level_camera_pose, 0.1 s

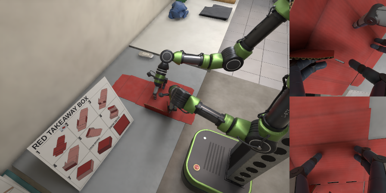R 84 828 738, 0 100 1, 45 -1 89, 80, tips 0 -49 146, 12 48 147, -12 48 146. L 148 812 643, -6 96 28, 0 -28 96, 48, tips 0 33 129, 12 -32 131, -12 -32 131. Base. Camera 847, 0 76 65, 100 0 0
R521707434500600501545499589080t500500500i500500500m500500500 L537703411494596528500472596048t500500500i500500500m500500500 B500500500

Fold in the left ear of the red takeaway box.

R522710434500600501545499589080t500497500i500503500m500492501 L536703411493595529497471596048i500501500
